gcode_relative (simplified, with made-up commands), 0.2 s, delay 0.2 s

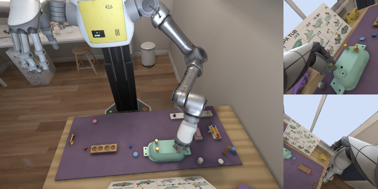R 555 -90 568, 0 0 -100, 100 0 0, 104, tips 9 -10 133, 25 112 135, 7 113 135, -11 113 131. L 652 320 101, 7 -4 -100, -86 50 -8, 4, tips 16 -38 135, 26 -57 136, 7 -60 135, -11 -47 60. Base. Camera 947 163 780, -69 1 -72, 6 100 -5

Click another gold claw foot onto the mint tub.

T2 G91 G1 X-0.9 Y-0.5 Z-1.3 A0.0 B0.0 C0.0 S0.0
